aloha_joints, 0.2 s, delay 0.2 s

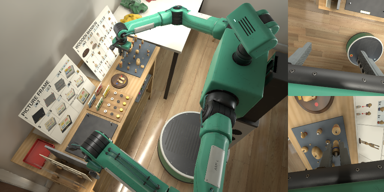R joints 70 27 -75 76 -108 91 140, 686 -152 119, 0 1 -100, 100 -6 0, 16. L joints 11 104 -4 106 105 -94 15, 436 564 366, 0 0 -100, 0 -100 0, 110. Torso joints 649. Base. Camera 245 717 1252, 15 -48 -86, -93 -36 4
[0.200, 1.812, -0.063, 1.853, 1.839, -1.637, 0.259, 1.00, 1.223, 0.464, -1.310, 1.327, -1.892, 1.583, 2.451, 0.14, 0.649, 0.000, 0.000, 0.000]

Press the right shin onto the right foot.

[0.199, 1.813, -0.061, 1.853, 1.839, -1.637, 0.260, 1.00, 1.241, 0.323, -1.321, 1.330, -1.904, 1.623, 2.589, 0.00, 0.649, 0.000, 0.000, 0.000]
